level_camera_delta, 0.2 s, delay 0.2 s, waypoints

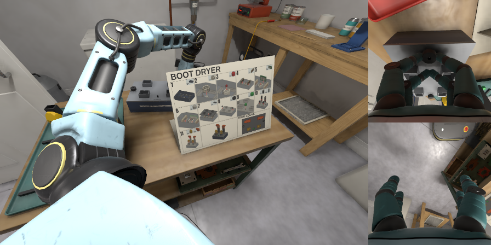R 413 288 -9, 0 100 0, -74 0 67, 112, tips 19 -66 131, 19 66 131, -19 66 131, -19 -66 131. L -19 374 580, -26 97 -1, 0 -1 -100, 21, tips 19 18 131, 19 -19 130, -19 -5 128, -19 6 127. Base. Head 42 48. Camera 472, 0 74 67, 100 0 0

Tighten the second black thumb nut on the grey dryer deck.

R500499500 L500500508501543500485t500479491i500530484m500521487r500479487 B501500500
